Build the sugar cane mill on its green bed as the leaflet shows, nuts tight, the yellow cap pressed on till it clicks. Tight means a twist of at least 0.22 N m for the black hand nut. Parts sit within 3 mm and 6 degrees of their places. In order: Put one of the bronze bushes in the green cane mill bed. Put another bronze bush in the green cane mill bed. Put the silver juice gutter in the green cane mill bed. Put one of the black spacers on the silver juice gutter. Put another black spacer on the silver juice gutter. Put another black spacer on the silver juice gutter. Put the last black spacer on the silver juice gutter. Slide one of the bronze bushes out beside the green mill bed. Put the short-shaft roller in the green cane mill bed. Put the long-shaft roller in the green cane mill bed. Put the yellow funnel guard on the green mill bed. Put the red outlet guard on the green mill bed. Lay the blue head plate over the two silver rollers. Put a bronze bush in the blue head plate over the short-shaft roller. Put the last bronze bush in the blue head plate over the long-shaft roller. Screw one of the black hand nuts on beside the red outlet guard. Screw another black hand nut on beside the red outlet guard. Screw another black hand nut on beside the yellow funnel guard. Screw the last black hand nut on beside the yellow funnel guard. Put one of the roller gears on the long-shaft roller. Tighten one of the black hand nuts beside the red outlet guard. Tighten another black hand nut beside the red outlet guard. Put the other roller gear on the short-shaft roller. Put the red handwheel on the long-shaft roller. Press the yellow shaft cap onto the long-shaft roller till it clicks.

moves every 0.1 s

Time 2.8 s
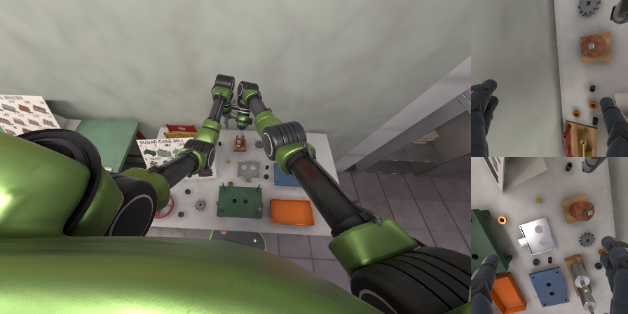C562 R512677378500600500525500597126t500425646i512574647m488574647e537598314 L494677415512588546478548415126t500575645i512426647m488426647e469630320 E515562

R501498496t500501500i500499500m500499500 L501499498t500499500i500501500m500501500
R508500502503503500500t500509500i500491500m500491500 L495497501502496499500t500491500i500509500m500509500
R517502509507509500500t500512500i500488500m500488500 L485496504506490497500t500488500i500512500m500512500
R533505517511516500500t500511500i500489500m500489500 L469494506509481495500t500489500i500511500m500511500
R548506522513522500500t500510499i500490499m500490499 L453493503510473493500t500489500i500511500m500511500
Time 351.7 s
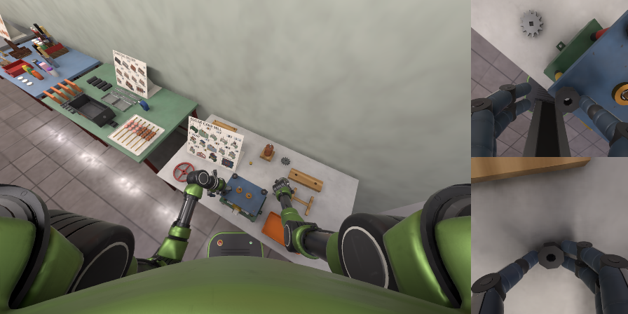C560 R575769338500600500446499416026t500479646i512523647m488521647e559655259 L480716318500600500599500513060t500546645i512469647m488469646e444655231 E500560

Rt500504499i500498500m500497499 L476500480t500525497i500472500m500472500
Rt500509497i500495499m500493498 L479500477t500522497i500477500m500477500
Rt500513495i500493497m500490497 L480500481
Rt500510497i500494498m500492498 L480500490t500507500
R500498500i500493498m500491498 L480500500t500493503
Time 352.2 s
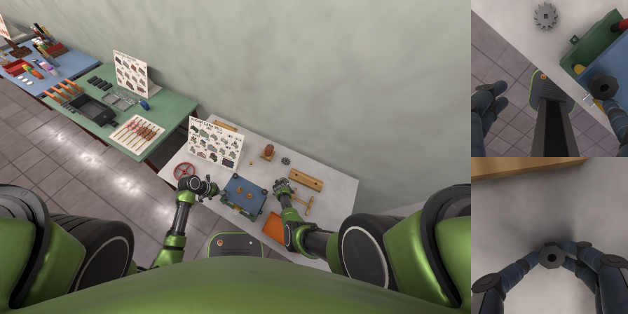C560 R576768338500600500445500416024t500480645i512523647m488521647e560655260 L472716311500600500599500512121t500577642i512439647m488439647e446653223 E500560

R500488500i500492498 L482499510t500488504
R500477500m500491497 L485499519t500484504
R500470499 L490499527t500484504
R499471500 L496500534t500485503
R498481502 L503500537t500485503
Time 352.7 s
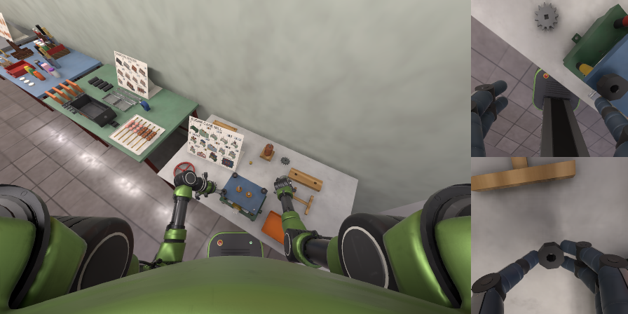C560 R575759340500600500445500416024t500480645i512522647m488520647e559656256 L468716316502600498600499504109t500564645i512438647m488438647e447655232 E500560

R498491504 L510501538t500486503
R500506505 L500503501498500500500
L498503481t500505500
R502505498 Lt500508499
Lt500509499
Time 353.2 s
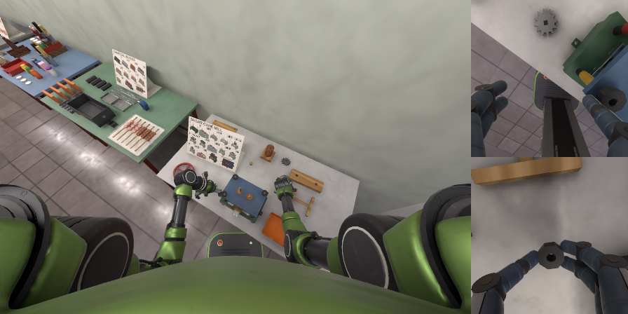C560 R575760337500600499445499416024t500480645i512522646m488520647e559656250 L468717313502600497600499504098t500553647i512438647m488438647e448655227 E500560

Lt500510498
R500498498 L499499497501499500500t500510498
R499496499 L493500498502495501500t500508498
R499493498501499500500 L487500496503491501500t500507499
R499493497 L488499495t500506499
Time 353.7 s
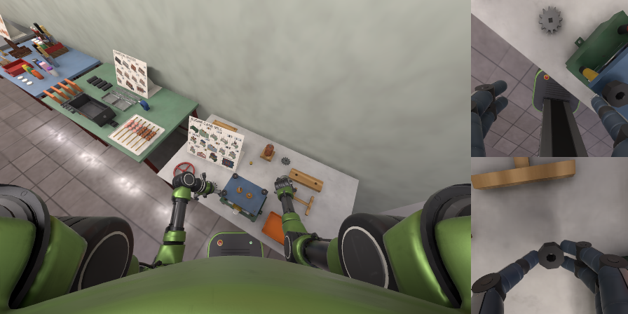C560 R575758337500600500446500416024t500480645i512522646m488520647e559656250 L466717313501600499600499510109t500565645i512438647m488438647e448654226 E500560

L494499493501495501500t500502500
L504499488t500498500
L511499484
L518499484t500497501
L523500488t500498500
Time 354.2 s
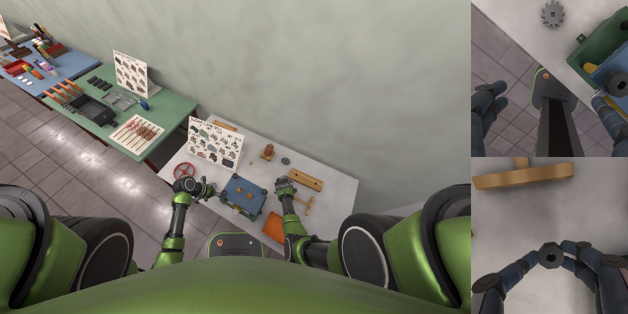C560 R575757337500600501446500416024t500480645i512522646m488520647e559656249 L468716309500600500599500512108t500563645i512438647m488438647e447653221 E500560

L526500494
L526500501
L524499509
L520499515
L515499521
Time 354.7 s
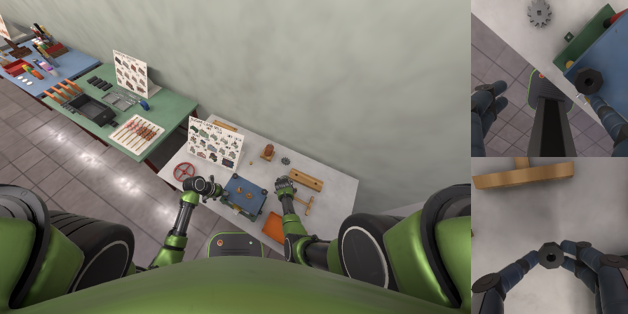C560 R575757337500600501446500416024t500480645i512522647m488520647e559656249 L478717311500600500599500512107t500562645i512438647m488438647e444653224 E500560

L510500522
L505499516
L502499508
hold
hold
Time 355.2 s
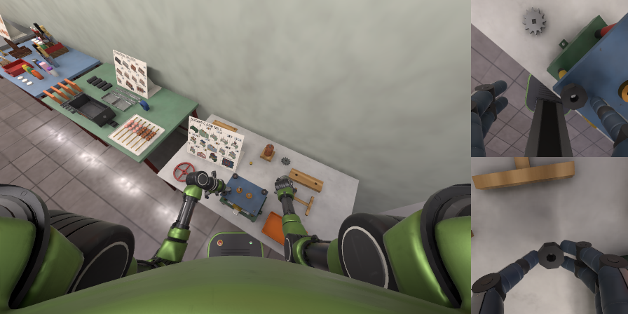C560 R575757337500600501446500416024t500480645i512522646m488520647e559656249 L480716316500600500599500512107t500562645i512438647m488438647e445655229 E500560

hold
hold
hold
R500500499
hold
hold
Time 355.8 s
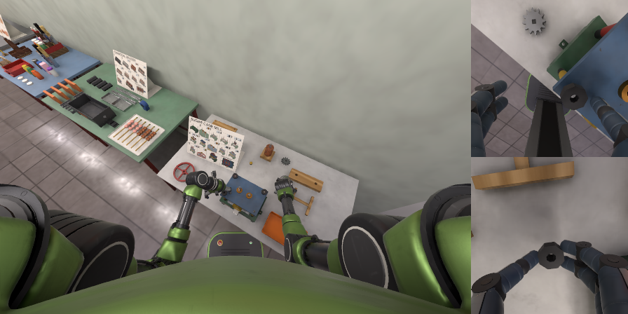C560 R575758337500600501446500416024t500480645i512522646m488520647e559656249 L480716316500600500599500512107t500562645i512438647m488438647e445655230 E500560

hold
R496488496 L494502500
R493475493 L489503500501499500500
R488458488500499499500 L488504493
R485447486 L489502484
R483440483500498500500t500511496i500491497 L488501479500500500500
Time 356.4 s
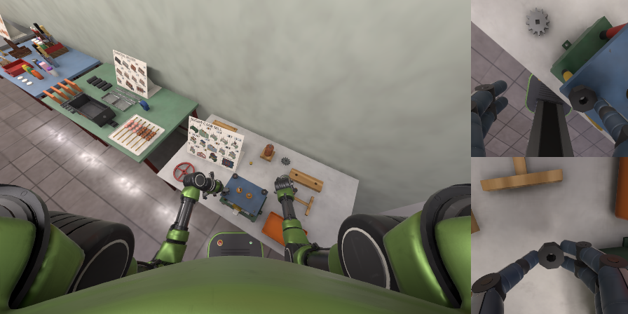C560 R573749334500600501447501415024t500480645i512522646m488520647e558656240 L477717316500600500599500513109t500564645i512438647m488438647e445654227 E500560

R482437483500498500500t500512496i500490497m500490497 L484500481
R482437483t500513495i500489496m500489496 L480500490t500496502
R481437483499498500500m500489497 L479500500
R479439481499498500500t500513496 L481500511t500497501
R476442479499497500500 L485500519t500497501
